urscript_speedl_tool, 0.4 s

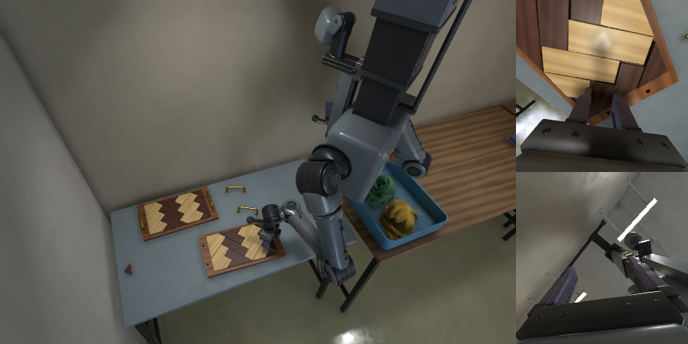R 337 762 1091, -21 -98 -1, -51 12 -85, 94. L 93 1263 707, 1 100 0, 46 0 89, 38. Camera 1305, 3 75 66, 100 -4 0

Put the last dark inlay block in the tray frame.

speedl(in_tool([0.000, 0.000, 0.000, 0.00, 0.00, 0.00]), a=5) # right
rq_move(0) # right
speedl(in_tool([0.003, -0.001, 0.010, 0.00, 0.00, 0.00]), a=5) # left
rq_move(165) # left
